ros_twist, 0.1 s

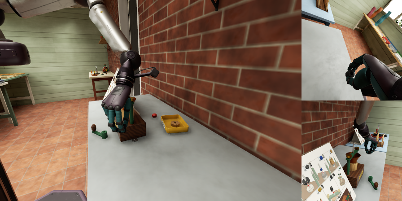R 311 -439 130, 0 0 -100, -91 -42 -1, 18, tips 15 29 124, 24 61 125, 7 63 125, -10 42 56, -22 42 51. Base. Camera 98 -793 348, 67 68 -31, 71 -71 -2

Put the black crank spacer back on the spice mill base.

twist: {linear: {x: 0.115, y: 0.142, z: 0.159}, angular: {x: 0.00, y: -0.01, z: 0.55}}
gripper: {position: 0.003}
thumb: {thumb_x: 0.000, thumb_y: 0.000, thumb_z: 0.000}
index: {index_x: 0.000, index_y: 0.000, index_z: 0.000}
middle: {middle_x: 0.000, middle_y: 0.000, middle_z: 0.000}
ring: {ring_x: 0.000, ring_y: 0.000, ring_z: 0.000}
little: {little_x: 0.000, little_y: 0.000, little_z: 0.000}
cmd_vel: {linear: {x: 0.000, y: 0.000}, angular: {z: 0.00}}
